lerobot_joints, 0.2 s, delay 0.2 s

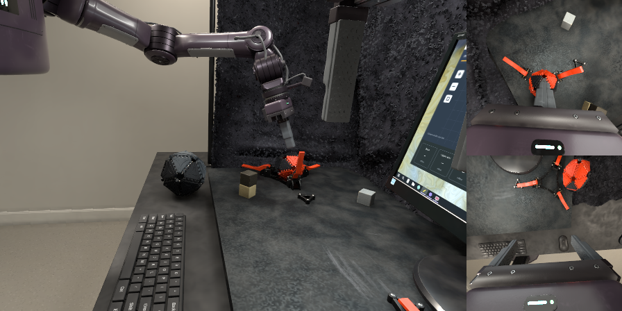R joints 130 50 -132 89 -82 24 121, 515 -357 263, 0 0 -100, 0 -100 0, 110. L joints 67 33 -61 62 -71 -20 74, 668 200 107, 32 -20 -93, -53 -85 0, 0. Torso joints 730. Camera 398 -507 286, 15 95 -29, 99 -15 4
{"right_j1.pos": 130.0, "right_j2.pos": 50.4, "right_j3.pos": -131.5, "right_j4.pos": 88.9, "right_j5.pos": -81.8, "right_j6.pos": 24.3, "right_j7.pos": 121.3, "right_grip.pos": 100, "left_j1.pos": 66.5, "left_j2.pos": 33.1, "left_j3.pos": -61.3, "left_j4.pos": 61.9, "left_j5.pos": -70.6, "left_j6.pos": -19.9, "left_j7.pos": 73.9, "left_grip.pos": 0, "t1.pos": 730.5}

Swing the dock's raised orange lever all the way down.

{"right_j1.pos": 130.0, "right_j2.pos": 50.4, "right_j3.pos": -131.5, "right_j4.pos": 88.9, "right_j5.pos": -81.8, "right_j6.pos": 24.2, "right_j7.pos": 121.3, "right_grip.pos": 100, "left_j1.pos": 68.7, "left_j2.pos": 25.3, "left_j3.pos": -62.7, "left_j4.pos": 57.0, "left_j5.pos": -72.2, "left_j6.pos": -22.8, "left_j7.pos": 77.0, "left_grip.pos": 0, "t1.pos": 730.5}
